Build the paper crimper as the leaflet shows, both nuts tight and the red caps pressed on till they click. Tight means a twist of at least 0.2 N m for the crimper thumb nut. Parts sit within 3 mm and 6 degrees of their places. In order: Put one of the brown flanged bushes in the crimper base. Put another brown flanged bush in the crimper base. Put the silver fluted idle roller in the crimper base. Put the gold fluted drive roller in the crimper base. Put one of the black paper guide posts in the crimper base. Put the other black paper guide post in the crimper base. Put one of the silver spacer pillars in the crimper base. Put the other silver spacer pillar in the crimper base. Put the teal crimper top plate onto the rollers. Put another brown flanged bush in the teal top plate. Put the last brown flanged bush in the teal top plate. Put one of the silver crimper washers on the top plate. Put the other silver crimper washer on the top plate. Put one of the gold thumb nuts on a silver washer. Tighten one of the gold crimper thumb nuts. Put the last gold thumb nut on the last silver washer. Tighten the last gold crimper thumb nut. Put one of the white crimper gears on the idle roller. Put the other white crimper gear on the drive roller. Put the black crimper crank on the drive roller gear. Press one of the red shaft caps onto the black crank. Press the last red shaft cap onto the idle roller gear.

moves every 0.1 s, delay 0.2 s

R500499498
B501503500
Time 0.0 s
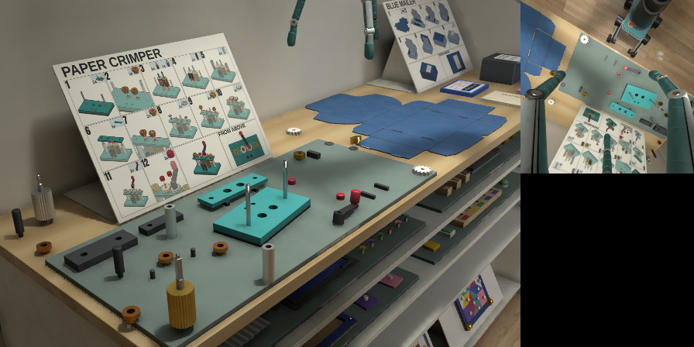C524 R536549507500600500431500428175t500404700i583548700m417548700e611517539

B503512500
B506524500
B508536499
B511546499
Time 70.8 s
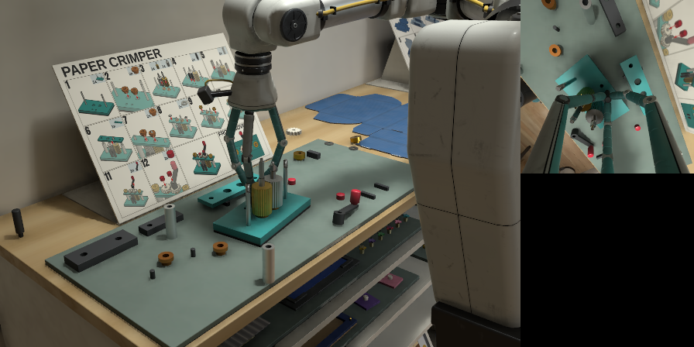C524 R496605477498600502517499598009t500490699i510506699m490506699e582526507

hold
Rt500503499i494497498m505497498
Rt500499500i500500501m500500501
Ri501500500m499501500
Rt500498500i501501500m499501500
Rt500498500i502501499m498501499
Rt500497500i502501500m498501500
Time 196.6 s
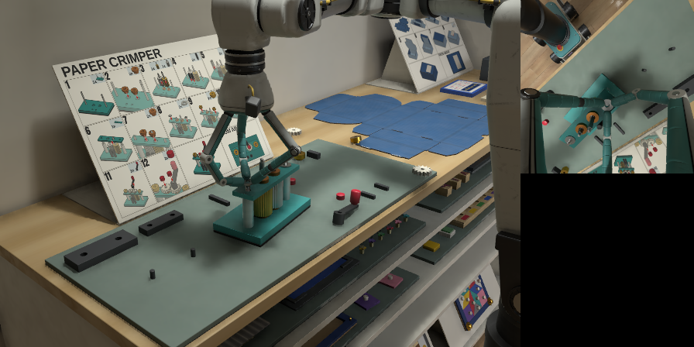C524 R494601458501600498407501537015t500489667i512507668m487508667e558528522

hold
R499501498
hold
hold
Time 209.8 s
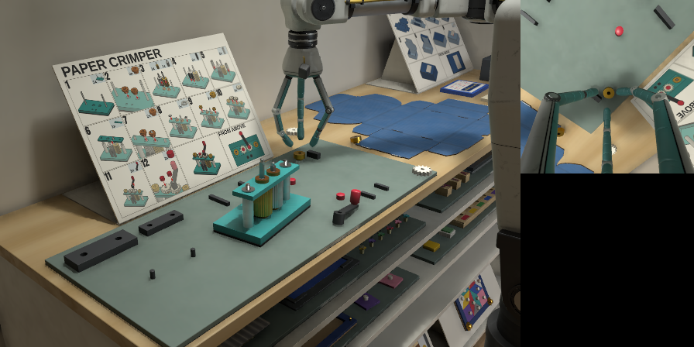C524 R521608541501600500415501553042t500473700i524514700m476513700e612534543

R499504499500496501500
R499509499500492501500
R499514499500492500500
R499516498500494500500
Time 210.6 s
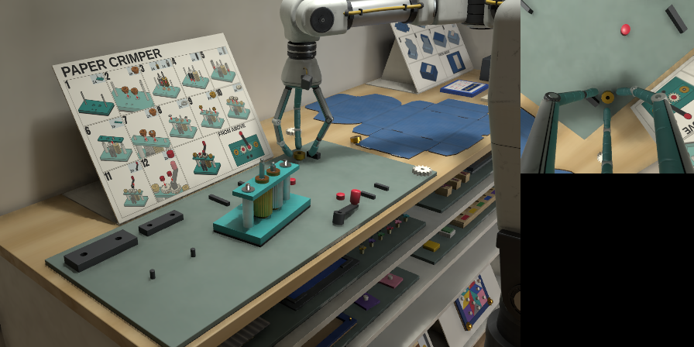C524 R520615541500600500411501545042t500473700i524514700m476513700e611537542

hold
hold
R500499498t500504500i497498500m503499500
Rt500506500i495497500m505498500
Rt500506500i495497500m505498500
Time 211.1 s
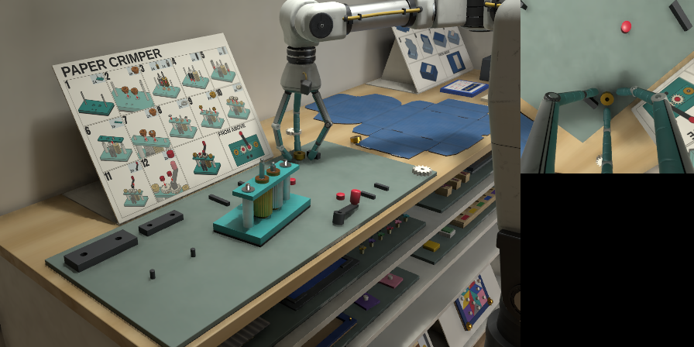C524 R520616541500600500411500545042t500473700i524514700m476513700e611538542

R500499499t500506500i495497500m505497500
Rt500506500i495497500m504497500
Rt500506500i495497500m504497500
Rt500501500i495497500m505497500
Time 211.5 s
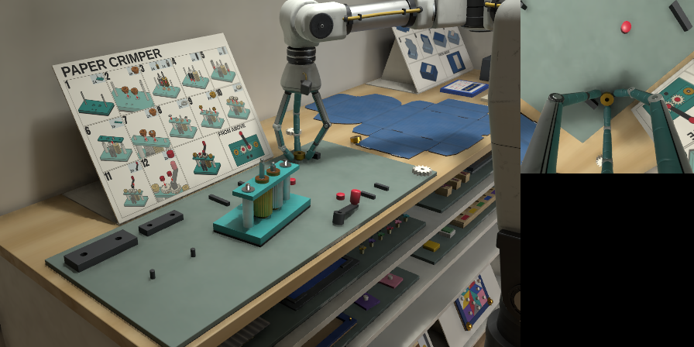C524 R520616541500600500411500545027t500481700i517510700m482511700e611538542

Rt500503499i497498499m503499499
Rt500507497i492495497m508496497
Rt500512496i487493495m512493495
Rt500513496i485492494m514491495
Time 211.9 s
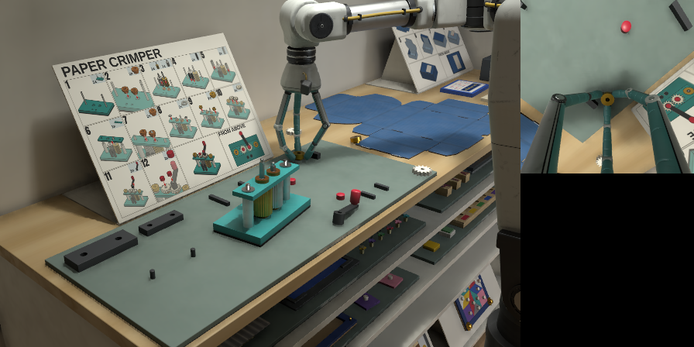C524 R520616541500600500411500545022t500483700i515509700m484509700e611538542

Ri485491494
Rt500511497m514492495
hold
hold
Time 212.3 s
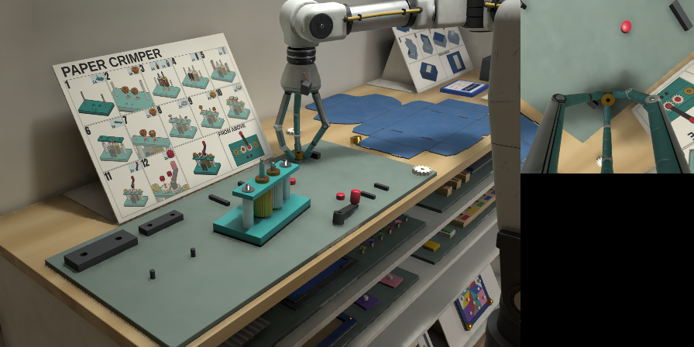C524 R520616541500600500411500545021t500485699i515509700m484509699e611538542

R500488498
R499477496
R495462488500497500500e497483501
R492455478500493500500e491479500
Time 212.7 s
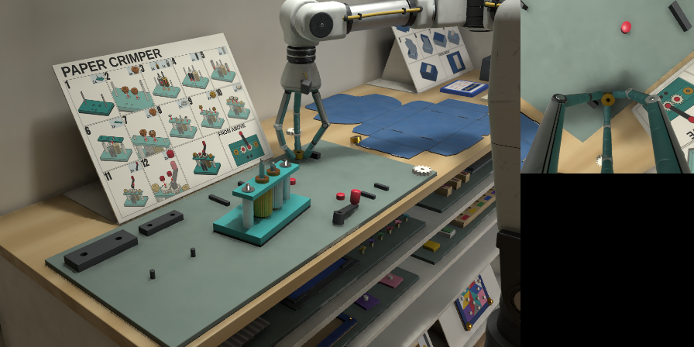C524 R520614541500600500411500545021t500485699i515509700m485509699e611537542

R487456463500486500500
R485461450500480500500
R483468439500475500500
R482472434499474500500
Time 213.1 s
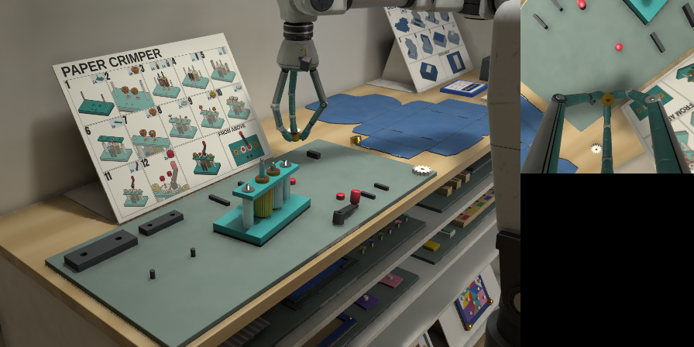C524 R516600532500600500406500533021t500485699i515509700m485509699e607530542

R480474432499474500500e465487493
R479475431499475500500e462485491
R478475432499475500500
R479474433499475500500t500510497i486490494m515493495
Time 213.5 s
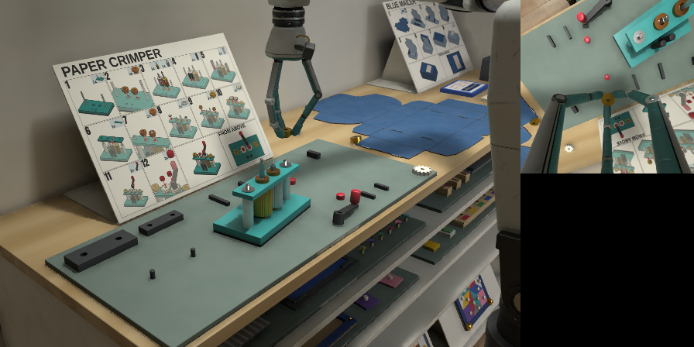C524 R510591510500600499400500504021t500485699i515509700m485509699e596526540

R480475433499474500500
R482476433499474500500
R483477433499474500500
R482478433499475500500
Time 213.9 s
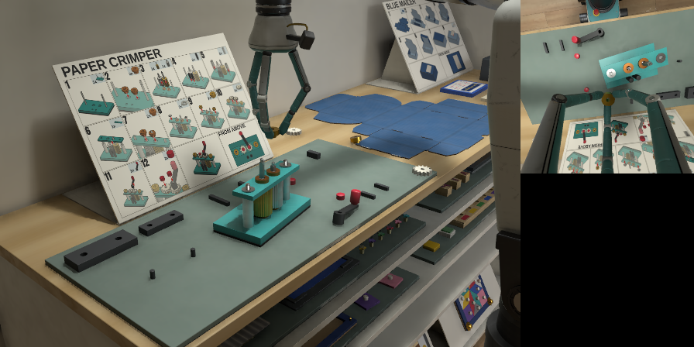C524 R503584488500600499403500475021t500485699i515508700m485509699e581521535

R481485435499474500500e457490475
R481496439499475501500
R485517452499481501500
R490534466
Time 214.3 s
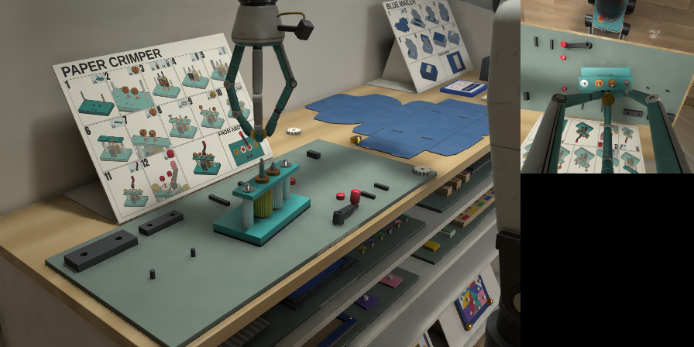C524 R496578467501600498415500448021t500485699i516508700m485509699e565518526

R495538482500496500500i484492494m513493495
R498532492
R500519496
hold
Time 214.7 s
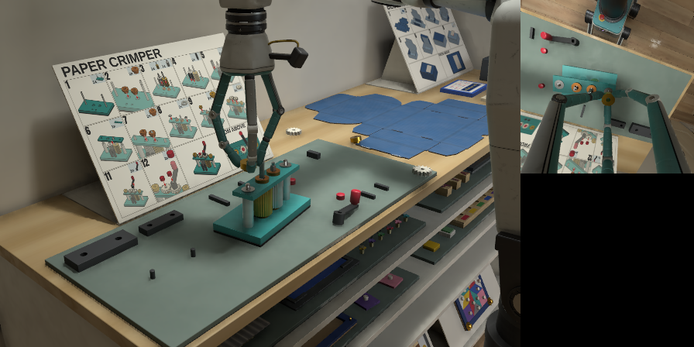C524 R493589459501600498420499440021t500485699i515509700m485509699e559524523

hold
hold
hold
R500500499
hold
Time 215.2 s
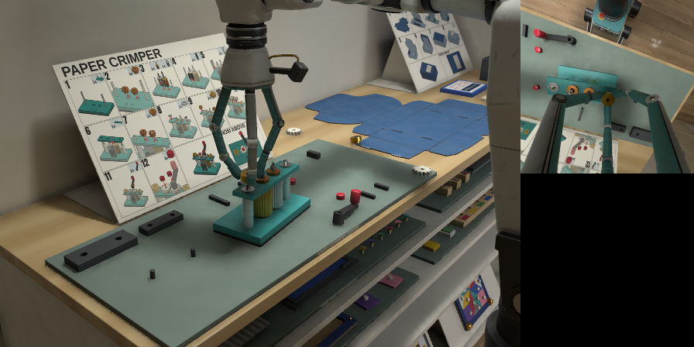C524 R493592459501600498420499440021t500485699i515509700m485509699e559525523

R499500499
R499500499
R499501499
hold
R500501499
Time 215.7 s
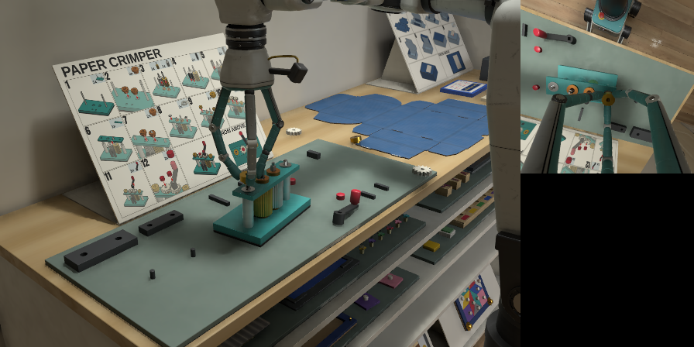C524 R493592459501600498420499440021t500485699i515509700m485509699e559526523

hold
R500501499
hold
R499501499
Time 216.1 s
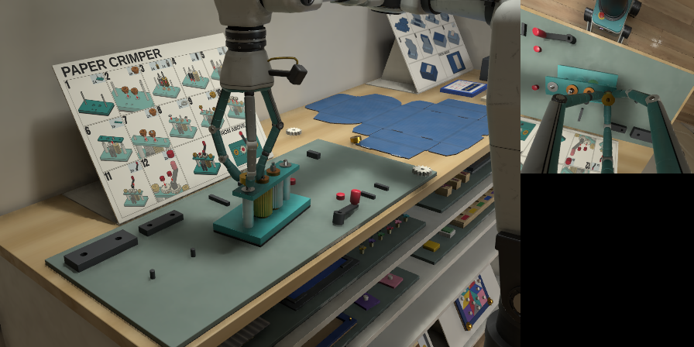C524 R493593459501600498420499440021t500485699i515509700m485509699e559526523

hold
R499501499
hold
R500501500
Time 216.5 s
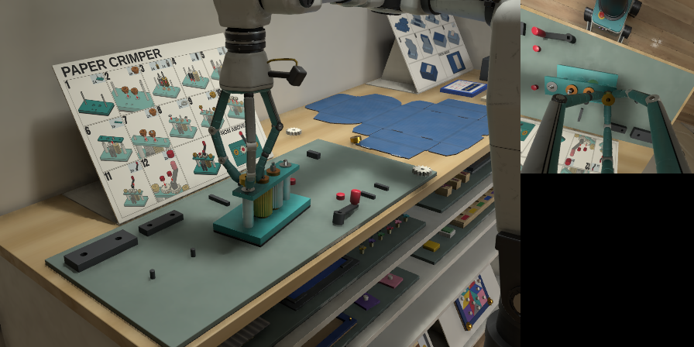C524 R493593459501600498420499440021t500485699i515509700m485509699e559526523

hold
R499500500
hold
Rt501509497i483491493
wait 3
